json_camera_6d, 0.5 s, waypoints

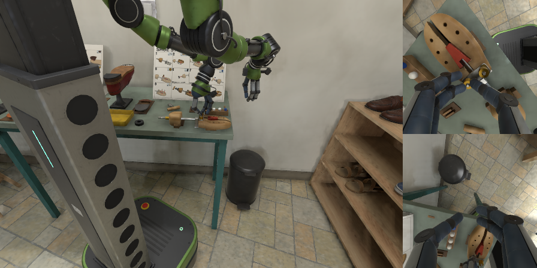R 222 -176 894, -1 83 55, 28 54 -80, 23, tips 0 -21 146, 12 19 146, -12 19 146. L 2 -100 878, 4 80 60, -77 41 -49, 9, tips 0 8 143, 12 -22 147, -12 -13 144. Base. Camera 1265, 2 -83 -56
{"right": {"position": [0.222, -0.176, 0.894], "rotation": [0.960, -0.144, 0.240, 0.280, 0.536, -0.797], "gripper": 0.023, "thumb": [0.000, -0.021, 0.146], "index": [0.012, 0.019, 0.146], "middle": [-0.012, 0.019, 0.146]}, "left": {"position": [0.002, -0.100, 0.878], "rotation": [0.639, 0.441, -0.630, -0.768, 0.407, -0.494], "gripper": 0.009, "thumb": [0.000, 0.008, 0.143], "index": [0.012, -0.022, 0.147], "middle": [-0.012, -0.013, 0.144]}, "base": [0.000, 0.000, 0.000]}

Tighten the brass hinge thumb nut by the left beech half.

{"right": {"position": [0.222, -0.176, 0.894], "rotation": [0.960, -0.144, 0.240, 0.280, 0.536, -0.797], "gripper": 0.023, "thumb": [0.000, -0.020, 0.145], "index": [0.012, 0.019, 0.146], "middle": [-0.012, 0.019, 0.146]}, "left": {"position": [0.003, -0.098, 0.878], "rotation": [0.639, 0.443, -0.629, -0.769, 0.405, -0.495], "gripper": 0.000, "thumb": [0.000, -0.013, 0.130], "index": [0.012, -0.022, 0.147], "middle": [-0.012, 0.002, 0.137]}, "base": [0.000, 0.000, 0.000]}
